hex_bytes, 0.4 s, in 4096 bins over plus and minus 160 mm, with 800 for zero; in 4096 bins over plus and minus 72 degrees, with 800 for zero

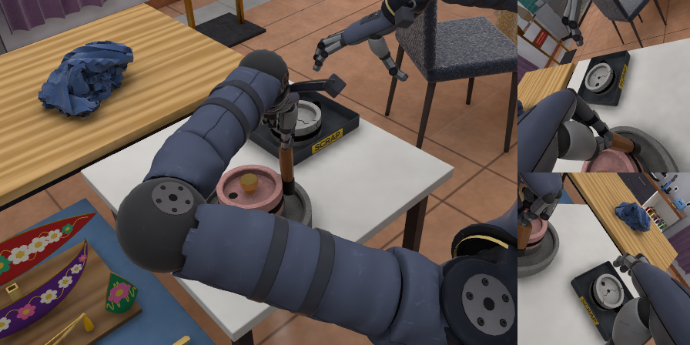R 152 543 909, 0 100 0, -93 0 38, 96, tips 15 -36 107, 21 129 107, 4 130 108, -13 131 104, -31 125 84. L 7 583 770, 0 100 -1, -16 -1 -99, 0, tips 10 -43 124, 18 -47 124, 6 -44 69, -10 -41 61, -21 -40 55. Camera 785, -5 65 76, 100 8 0

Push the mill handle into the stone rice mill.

8008008008008008000008008008008008008008008008008008008008008008007D780384D800800800FFF7CE8B88BA7CF7468BA8027FF7EE8017F87E97FD8047EA
